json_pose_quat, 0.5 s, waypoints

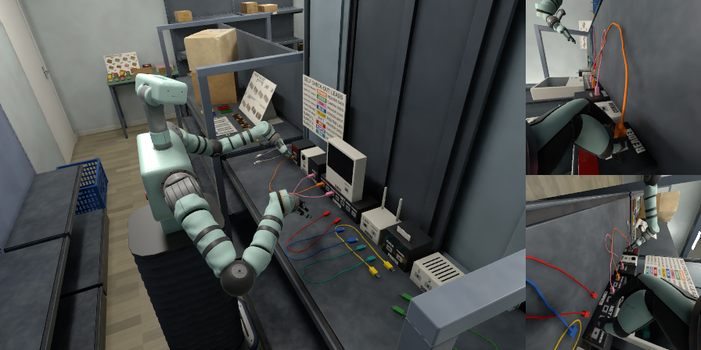R 436 -257 118, 67 -18 -72, 25 97 0, 14, tips 13 21 104, 13 58 106, 6 36 62. L 620 270 45, 66 -5 -75, 6 100 -1, 4, tips 14 -28 104, 13 -51 105, 5 -38 53. Base. Camera -10 -1087 882, 27 80 -53, 93 -36 -7
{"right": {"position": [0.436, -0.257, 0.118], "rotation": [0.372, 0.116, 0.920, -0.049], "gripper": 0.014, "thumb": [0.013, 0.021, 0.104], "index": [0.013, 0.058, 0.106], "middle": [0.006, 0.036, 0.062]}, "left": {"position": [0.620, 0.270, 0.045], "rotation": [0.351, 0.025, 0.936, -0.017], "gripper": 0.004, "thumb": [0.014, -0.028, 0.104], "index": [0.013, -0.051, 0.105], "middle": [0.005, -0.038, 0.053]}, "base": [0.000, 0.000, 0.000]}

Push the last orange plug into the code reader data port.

{"right": {"position": [0.435, -0.257, 0.118], "thumb": [0.013, 0.020, 0.104], "index": [0.013, 0.058, 0.105], "middle": [0.005, 0.037, 0.062]}, "left": {"position": [0.633, 0.271, 0.046], "rotation": [0.349, 0.032, 0.936, -0.019], "gripper": 0.000, "thumb": [0.014, -0.052, 0.094], "index": [0.018, -0.026, 0.093]}}
